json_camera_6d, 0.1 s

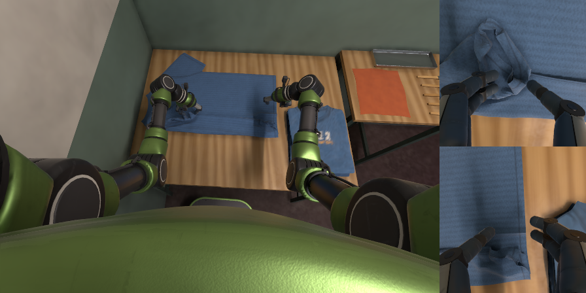R 267 -209 957, 2 4 100, 100 6 -2, 53, tips 0 -36 145, 12 34 146, -12 34 147. L -146 -172 982, 1 24 97, 100 5 -2, 42, tips 0 30 145, 12 -29 147, -12 -29 147. Base. Camera 913, 0 -35 -94
{"right": {"position": [0.267, -0.209, 0.957], "rotation": [0.058, -0.997, 0.042, 0.998, 0.057, -0.019], "gripper": 0.053, "thumb": [0.000, -0.036, 0.145], "index": [0.012, 0.034, 0.146], "middle": [-0.012, 0.034, 0.147]}, "left": {"position": [-0.146, -0.172, 0.982], "rotation": [0.050, -0.969, 0.242, 0.999, 0.047, -0.018], "gripper": 0.042, "thumb": [0.000, 0.030, 0.145], "index": [0.012, -0.029, 0.147], "middle": [-0.012, -0.029, 0.147]}, "base": [0.000, 0.000, 0.000]}

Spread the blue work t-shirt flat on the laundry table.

{"right": {"position": [0.267, -0.209, 0.957], "rotation": [0.058, -0.997, 0.042, 0.998, 0.057, -0.019], "gripper": 0.053, "thumb": [0.000, -0.036, 0.145], "index": [0.012, 0.034, 0.146], "middle": [-0.012, 0.035, 0.147]}, "left": {"position": [-0.145, -0.167, 0.993], "rotation": [0.050, -0.964, 0.260, 0.999, 0.047, -0.019], "gripper": 0.042, "thumb": [0.000, 0.030, 0.145], "index": [0.012, -0.029, 0.147], "middle": [-0.012, -0.029, 0.147]}, "base": [0.000, 0.000, -0.001]}
